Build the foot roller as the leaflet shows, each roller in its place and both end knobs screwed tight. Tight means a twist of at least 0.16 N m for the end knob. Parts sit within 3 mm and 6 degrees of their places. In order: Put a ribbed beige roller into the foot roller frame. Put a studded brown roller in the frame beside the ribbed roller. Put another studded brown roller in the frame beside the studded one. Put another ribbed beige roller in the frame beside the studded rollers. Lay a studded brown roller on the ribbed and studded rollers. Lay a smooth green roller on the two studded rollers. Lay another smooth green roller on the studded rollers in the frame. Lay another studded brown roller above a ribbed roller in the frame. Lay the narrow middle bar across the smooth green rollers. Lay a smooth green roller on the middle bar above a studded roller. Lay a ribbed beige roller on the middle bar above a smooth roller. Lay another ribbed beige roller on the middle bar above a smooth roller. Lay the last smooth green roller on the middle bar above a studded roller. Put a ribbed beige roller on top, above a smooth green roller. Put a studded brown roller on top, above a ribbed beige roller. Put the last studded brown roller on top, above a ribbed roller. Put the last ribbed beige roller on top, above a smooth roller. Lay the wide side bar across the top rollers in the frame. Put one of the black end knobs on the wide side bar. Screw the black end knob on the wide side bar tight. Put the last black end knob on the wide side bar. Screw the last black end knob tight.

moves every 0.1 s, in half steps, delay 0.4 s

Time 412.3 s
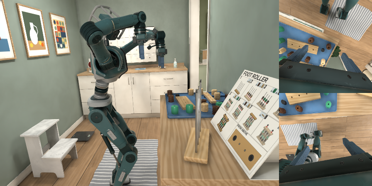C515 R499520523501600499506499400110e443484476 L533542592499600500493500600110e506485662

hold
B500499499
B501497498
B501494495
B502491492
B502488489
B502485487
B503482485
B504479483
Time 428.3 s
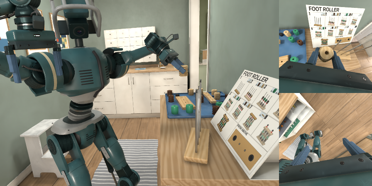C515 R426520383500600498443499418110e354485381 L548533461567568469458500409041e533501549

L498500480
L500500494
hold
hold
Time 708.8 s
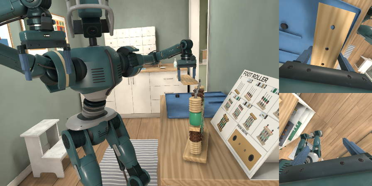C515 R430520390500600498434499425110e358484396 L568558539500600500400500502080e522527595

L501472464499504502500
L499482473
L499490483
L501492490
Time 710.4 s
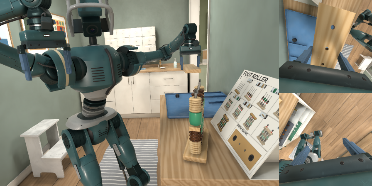C515 R430520390500600498434499425110e358484396 L568539518500600499400500510080e540518580

L499482465500504500500
L499472439500506500500
L496468418500508500500e530442444
L491470408500508500500e528440437
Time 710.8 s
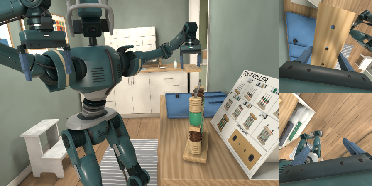C515 R430520390500600498434499425110e358484396 L568538516500600500401500511080e541515579

L490476407498508499500e525446434
L488484409498510499500e521454432
L487484410500508500500e518456429
L486482409500508500500
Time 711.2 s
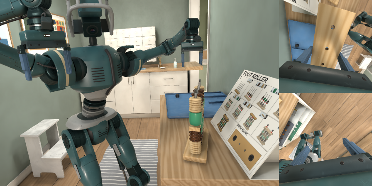C515 R430520390500600498434499425110e358484396 L567533503499600500401499515080e546504568

L486484409498508499500
L486488409498508499500
L484492410500508500500
L480494412500508500500
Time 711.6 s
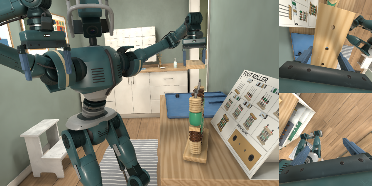C515 R430520390500600498434499425110e358484396 L565529484500600500402500521080e551495552

L478496415500506500500e497478424
L476496411498506499500e492478420
L479498411498506499500e489484417
L477502410500506500500e488492416
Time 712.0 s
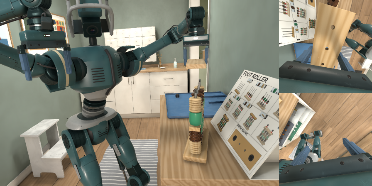C515 R430520390500600498434499425110e358484396 L561527464500600500404500527080e552490535

L478504408500506500500e483496412
L480504407e477498410
L478508408498504499500e473504411
L476514414e472508416
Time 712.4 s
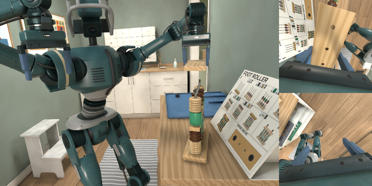C515 R430520390500600498434499425110e358484396 L557527448500600500405500531080e551487522

L484526439
L493534465500502500500
L502534486
L502524494
